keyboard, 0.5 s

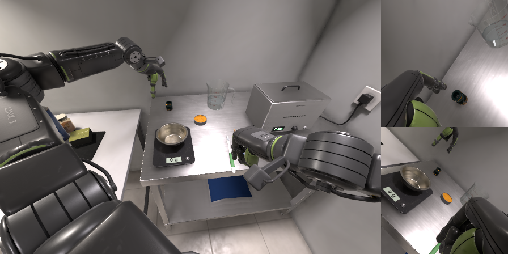R 127 334 250, -8 98 20, -36 -22 91, 0, tips 21 44 80, 17 48 124, 6 44 74, -10 40 66, -22 38 60. L -144 321 618, 1 100 6, -36 6 -93, 88, tips 15 4 125, 23 -98 127, 6 -100 125, -10 -40 66, -21 -39 59. Camera 1357, 0 67 75, 100 0 0

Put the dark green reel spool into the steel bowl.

R> d1 w1 L> d19 f59 w91 i2 q11 l1 x6 thumb 0 -3 0 index 0 2 -1 middle 0 5 0
